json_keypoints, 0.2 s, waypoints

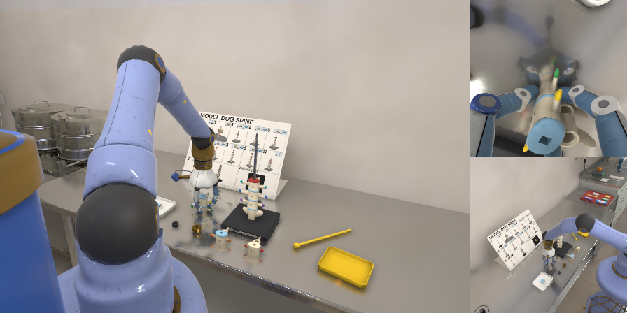R 567 -14 18, 0 0 -100, 95 -31 0, 21, tips 0 -21 147, 15 10 147, -11 14 147. Base. Camera -270 -190 525, 93 8 -35, 10 -99 4
{"arm": {"points": [566.7, -13.9, 138.1, 547.0, -7.1, 18.2, 586.1, -20.1, 18.1], "thumb": [0.0, -20.6, 147.0], "index": [15.0, 9.9, 147.4], "middle": [-10.6, 13.7, 147.2]}, "base": [0.0, 0.0, 0.000]}

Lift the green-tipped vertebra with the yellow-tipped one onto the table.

{"arm": {"points": [566.8, -13.9, 138.3, 554.0, -9.4, 18.3, 579.4, -17.8, 18.3], "thumb": [0.0, -20.6, 146.0], "index": [11.0, 8.9, 146.4], "middle": [-7.6, 11.7, 146.2]}}
